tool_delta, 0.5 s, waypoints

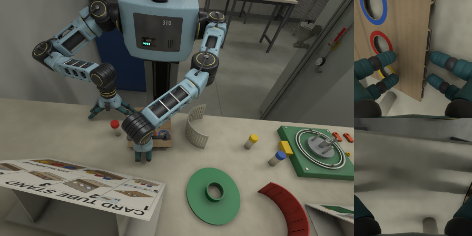R -235 574 487, -4 100 0, 100 4 7, 112, tips 18 -95 113, 19 94 113, -19 94 113, -19 -94 113. L -79 563 344, -2 94 35, 6 35 -94, 40, tips 18 28 112, 19 -28 113, -19 -28 112, -19 29 113. Base. Camera 574, 6 75 66, 100 -8 0

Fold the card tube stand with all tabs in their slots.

R500499504503500500500t499501501i500499501m500500500r500500500 L501482500t500500500i500500500m500500500r500500500 B500500500
